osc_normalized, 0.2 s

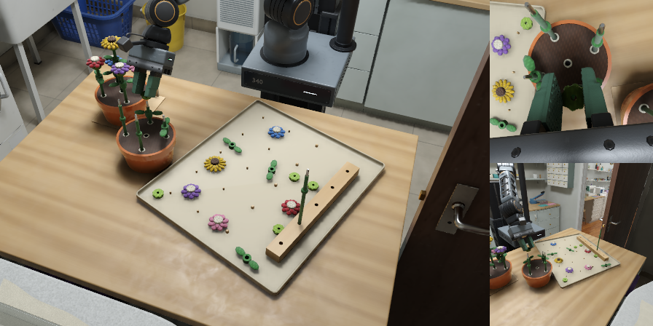R 575 -208 184, 61 -2 -79, -4 -100 0, 23. Base. Camera 1383 331 898, -66 -23 -71, -34 94 2

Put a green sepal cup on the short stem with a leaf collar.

[-0.009, -0.017, -0.028, 0.007, 0.003, -0.006, 0.58, 0.000, 0.000, 0.000]
